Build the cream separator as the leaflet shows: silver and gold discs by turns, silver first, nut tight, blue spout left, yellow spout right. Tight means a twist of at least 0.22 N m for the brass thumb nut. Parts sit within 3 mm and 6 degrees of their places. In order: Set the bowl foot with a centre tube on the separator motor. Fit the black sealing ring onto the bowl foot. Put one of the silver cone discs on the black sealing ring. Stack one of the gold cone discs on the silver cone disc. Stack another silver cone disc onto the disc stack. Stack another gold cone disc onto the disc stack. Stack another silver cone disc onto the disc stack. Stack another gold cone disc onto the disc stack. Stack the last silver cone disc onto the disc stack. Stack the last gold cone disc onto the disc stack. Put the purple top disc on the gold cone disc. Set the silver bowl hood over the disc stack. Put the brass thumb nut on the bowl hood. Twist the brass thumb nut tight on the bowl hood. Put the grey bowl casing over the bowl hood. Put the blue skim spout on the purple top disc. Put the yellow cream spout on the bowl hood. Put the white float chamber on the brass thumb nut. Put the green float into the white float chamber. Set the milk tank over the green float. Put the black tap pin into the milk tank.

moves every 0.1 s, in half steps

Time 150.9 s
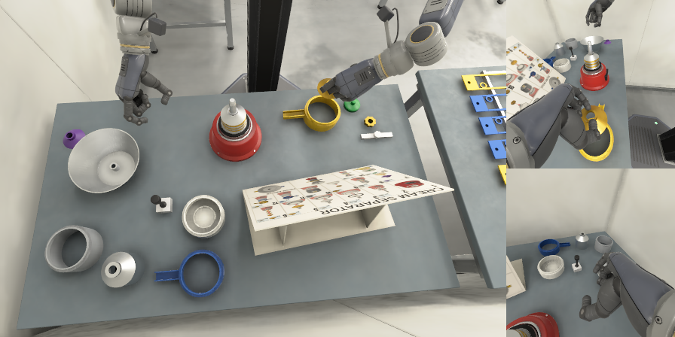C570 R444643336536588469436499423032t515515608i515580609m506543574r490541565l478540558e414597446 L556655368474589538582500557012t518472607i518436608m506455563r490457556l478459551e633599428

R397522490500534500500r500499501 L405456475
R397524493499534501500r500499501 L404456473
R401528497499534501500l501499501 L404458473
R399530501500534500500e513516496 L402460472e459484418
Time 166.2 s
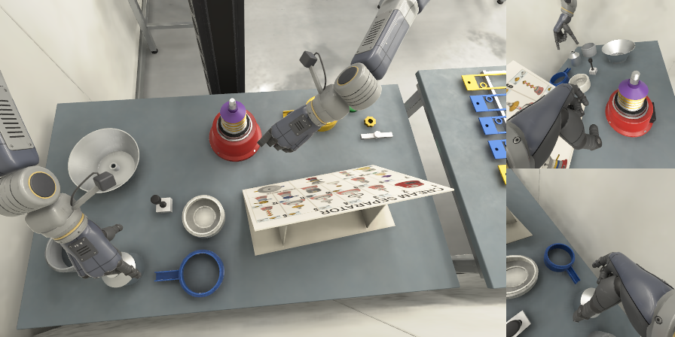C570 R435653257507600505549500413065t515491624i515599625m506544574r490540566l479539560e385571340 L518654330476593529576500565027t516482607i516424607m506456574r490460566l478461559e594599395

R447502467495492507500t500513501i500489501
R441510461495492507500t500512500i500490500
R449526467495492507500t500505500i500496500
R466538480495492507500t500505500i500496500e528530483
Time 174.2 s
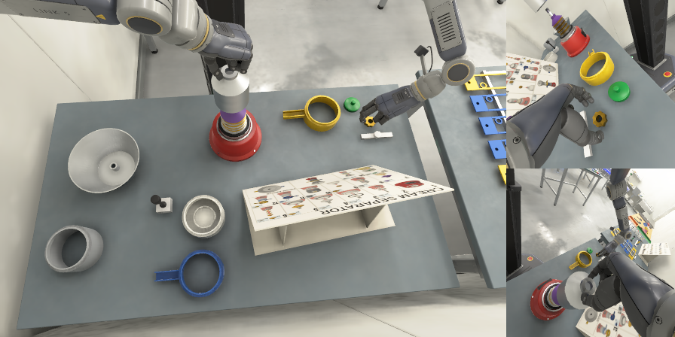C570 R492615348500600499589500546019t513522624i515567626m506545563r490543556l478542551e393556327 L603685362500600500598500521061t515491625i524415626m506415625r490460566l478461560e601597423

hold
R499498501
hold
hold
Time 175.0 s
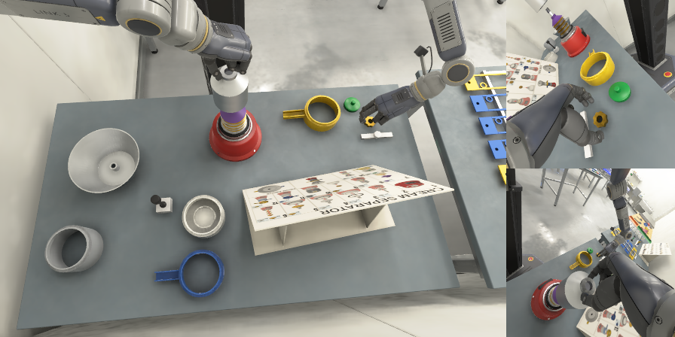C570 R491615348500600500589500546019t514522624i515567626m506545563r490543556l478542551e393556328 L602685362499600500598501521061t515491625i524415626m506415625r490460566l478461560e601597423

hold
R499498501
hold
R500500503
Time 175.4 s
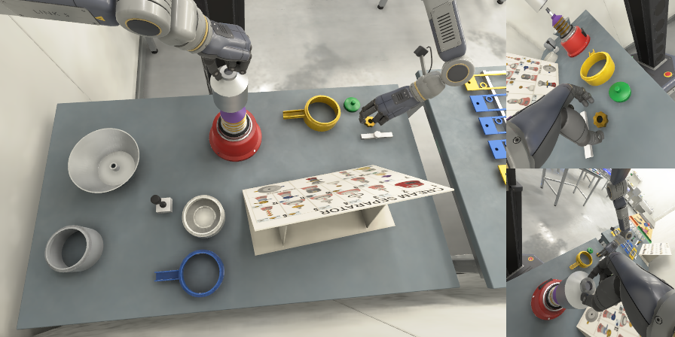C570 R491616348500600500589500546019t514522624i515567626m506545563r490543556l478542551e393556328 L602685362499600500598501521061t515491625i524415626m506415625r490460566l478461560e601597423

R501504504
R504506504
R503508503
R500518503
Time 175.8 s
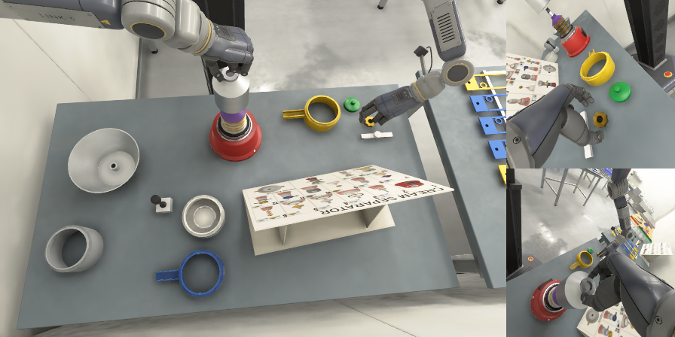C570 R492618348500600500589500546019t514522624i515567626m506545563r490543556l478542551e394557327 L602685362499600500598501521061t515491625i524415626m506415625r490460566l478461560e601597423

R497538503
R497556503e507524499
R499570501e509528498
R499578501
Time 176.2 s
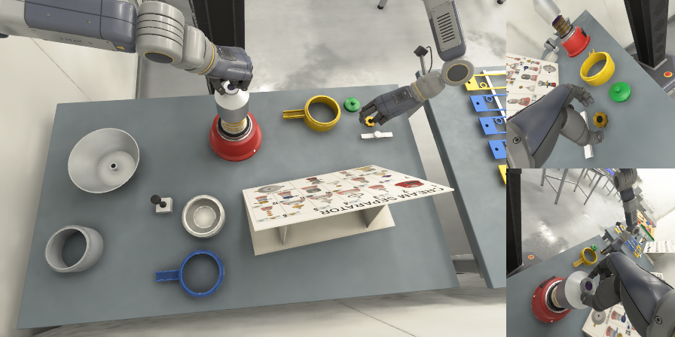C570 R492632348500600500589500546019t514522624i515567626m506545563r490543556l478542551e395562327 L602685362500600500598501521061t515491625i524415626m506415625r490460566l478461560e601597423

R499578501
R498570504
R498552504
R499532501
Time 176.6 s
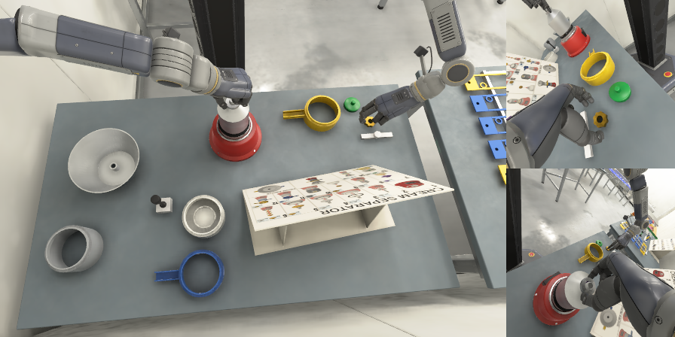C570 R492646348500600500589500546019t514522624i515567626m506545563r490543556l478542551e396571328 L602685362500600500598501521061t515491625i524415626m506415625r490460566l478461560e601597423

R499514501
hold
hold
L499518501t500498500i500501500m500502500
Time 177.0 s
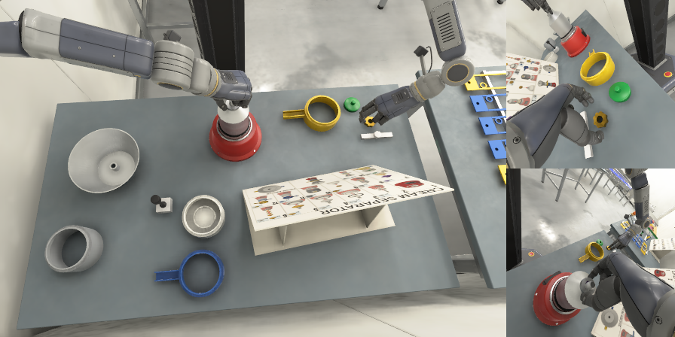C570 R492647348500600500589500546019t514522624i515567626m506545563r490543556l478542551e397573328 L602685362500600500598500521061t515491625i524415626m506415625r490460566l478461560e601597423

L499536501500500497500t500495500i500504500m500505500
L499538501m500505500
L499528501t500496500i500504500m500505500
L500514503t500496500i500505500m500505500
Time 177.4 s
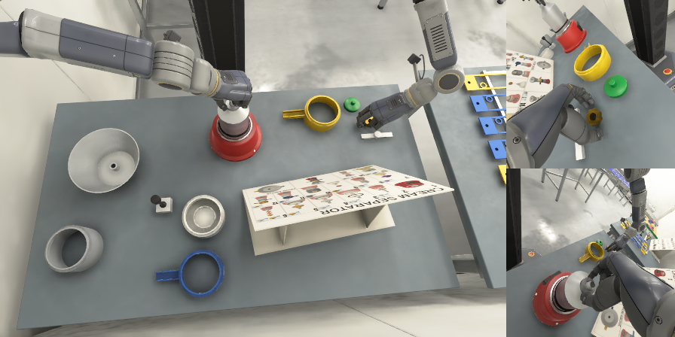C570 R492647348500600500589500546019t514522624i515567626m506545563r490543556l478542551e397573328 L602693362501600500598499521051t515486625i524420626m506421625r490460566l478461560e598600419

Lt500496500i500505500m500505500
Lt500496500i500505500m500505500
Lt500496500i500506500m500505500
Rt503518496i503483495 Lt499496500i500506500m500505500
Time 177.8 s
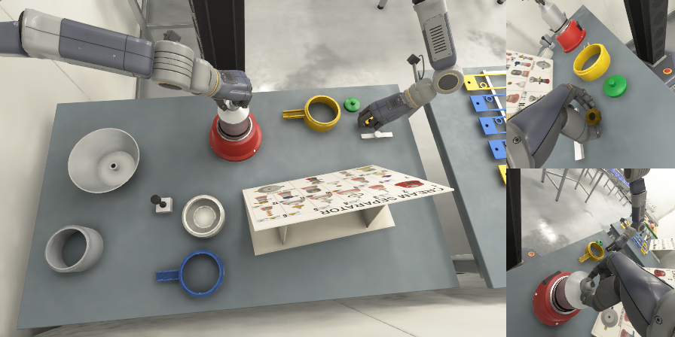C570 R492647348500600500589500546019t514522624i515567626m506545563r490543556l478542551e397573328 L602693362501600500598499521039t516481625i524427626m506428625r490460566l478461560e598600419

Lt499496500i500506500m500505500
Lt500495500i500507500m500505500
Lt500495500i500507500m500505500
Lt500496499i500503499m500502499
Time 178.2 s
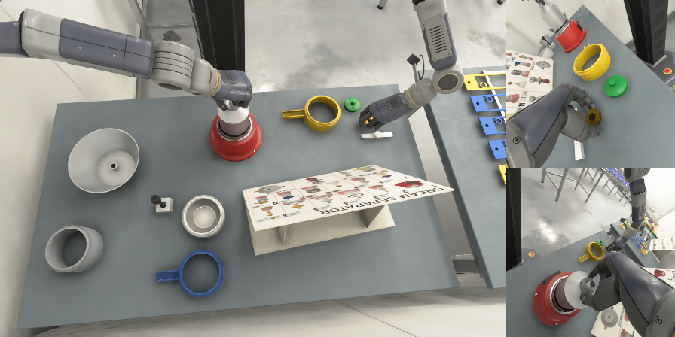C570 R492647348500600500589500546019t515522624i515567626m506545563r490543556l478542551e397573328 L602693362501600500598499521032t515479625i524433626m506432626r490460566l478461560e598600419

Lt501487497i499506498m500505498r500500497l501500498
Lt502478494i498510497m500508497
Lt502476493i498511496m500510496r500500497l501500497
Lt502476493i498513496m500511496r500500497l501500497
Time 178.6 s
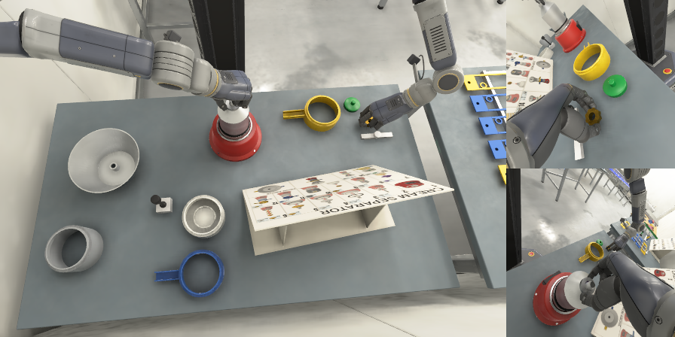C570 R492647348500600500589500546019t515522624i515567626m506545563r490543556l478542551e397573328 L602693362501600500598499521029t515476624i524432625m506432625r490460563l479461557e598600419

Lr500500497
R499500501t502514497i502487497 L497494500r500500497l500500498
R499498501t500505499i500496499 L493472501500498500500r500500497l500500498
Rt500499500i500501500 L484446501500496500500e515482538
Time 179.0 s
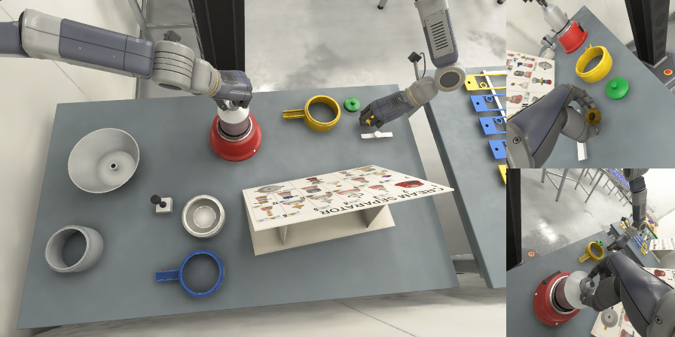C570 R492647348500600500589500546020t515521624i515568626m506545563r490543556l478542551e397573328 L602689362501600500598499522029t515476624i524433625m506432625r490460560l479461554e599599421

R497496503t500498500i500502500 L460430498500492500500r500499497l500499498e514480552
R499492501t500497500i500503500 L437426495500490500500e507484556
R499476501500502500500t500496500i500504500 L423428491500488500500e500490551
R496460498500506500500t500491500i500511500m500499505r500498504l501498503e493474495 L417432491499488501500r500499499l500499498e498492540
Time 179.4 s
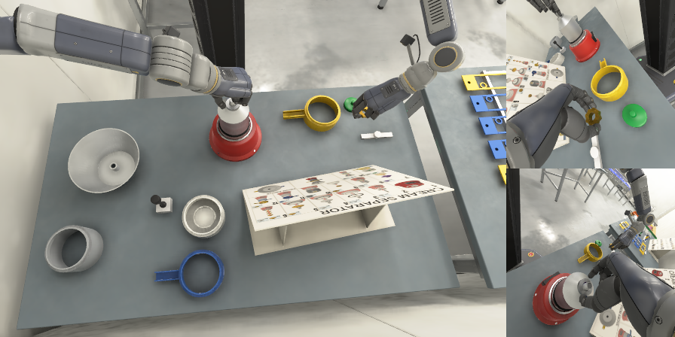C570 R492643348500600500589500545026t515517625i515572626m506545563r490543556l478542551e396571328 L588674360501600500595499530029t515476624i524433625m506432625r490459557l479460552e600596433

R489458488501512501500t500494500m500498507r500499504l500499503 L414438491499488501500e497492530
R480468475504520502500t500497500m500498507r500498507l501498506 L413440492501488501500
R471482456507528502500m500500506l500500504 L410442492501490501500r499499499l500499500
R463494444507532502500r500500503l501500502 L410442492499490501500
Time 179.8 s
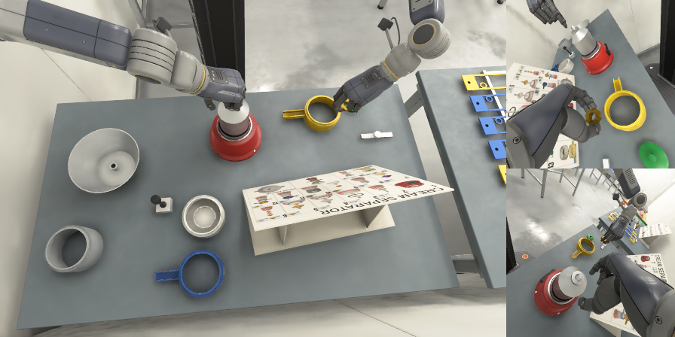C570 R487637341499600504596500529034t515513625i515581626m506543572r490540563l478540557e390566332 L569661358501600500593499538029t515476624i524433625m506432625r490458556l478458551e600594439

R460504437507534502500r500500502l500500502 L410444492499488501500
R458510435507534502500m500500501r500500502 L411446491500488500500e506498489
R460514437508534500500 L408448491500488500500
R460516437508534500500r500500502l501500501 L408448491501488501500
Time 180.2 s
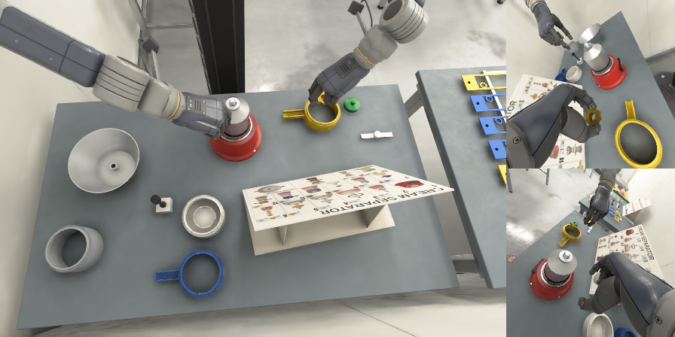C570 R479640326500599510600500503034t515513625i515581626m506543574r490540565l478540558e383566340 L549649355501600500589499546029t515476624i524433625m506432625r490458556l478458551e600594437

R458518438507536502500r500500501e484504525 L407450492500488503500
R458518438506536500500e487504522 L407452492499488501500
R459520440507534499500l500499501e490510519 L407454492500488500500
R459520440507534499500e493514517 L406456490500488500500
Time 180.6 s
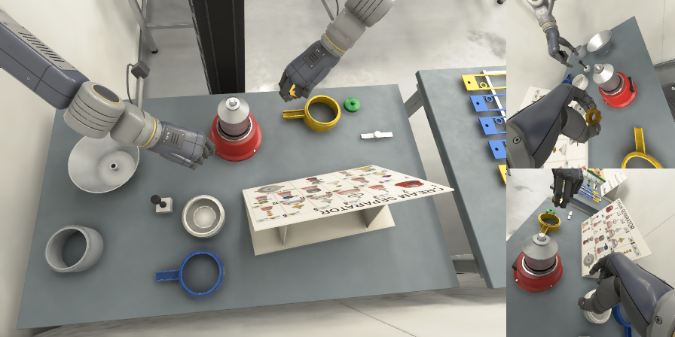C570 R470644313503599516597501476034t515513625i515581626m506543574r490540566l479539559e380568346 L528639353501600500585499553029t515476624i524433625m506432625r490458556l478458551e599599426

R459522440506534497500e495514515 L403458490500488500500
R461522441506536497500 L401460492500488500500
R461522441506536497500 L401466492499488501500
R461520441507534496500 L403476493499488501500
